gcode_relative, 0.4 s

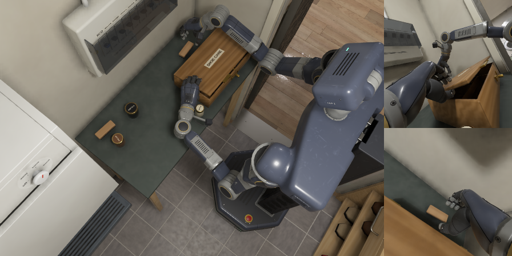R 679 -185 968, 1 4 -100, 99 11 1, 54, tips 15 12 124, 21 81 125, 4 81 125, -13 82 122, -28 84 109. L 506 -21 962, 24 -78 -58, -39 47 -79, 21, tips 15 -29 124, 20 -65 125, 4 -65 125, -13 -66 122, -27 -67 109. Base. Camera 156 540 2120, 20 -31 -93, -79 -61 3

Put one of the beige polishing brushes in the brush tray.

T1 G91 G1 X21.7 Y0.5 Z-45.9 A0.3 B1.0 C0.1 S54.0
T2 G91 G1 X0.0 Y0.0 Z0.0 A0.0 B0.0 C0.0 S16.5
T2 M100 (thumb) -0.9 -0.7 -0.5
